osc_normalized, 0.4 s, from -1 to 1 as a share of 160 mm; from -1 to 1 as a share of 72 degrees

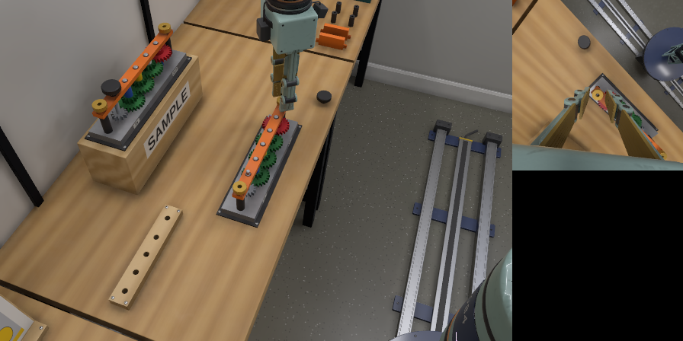R 617 -360 112, 0 0 -100, -60 80 0, 42. Camera 379 448 878, 22 -58 -78, -94 -35 0

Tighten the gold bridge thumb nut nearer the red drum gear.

[0.000, 0.000, 0.000, 0.000, 0.000, 0.000, 1.00]
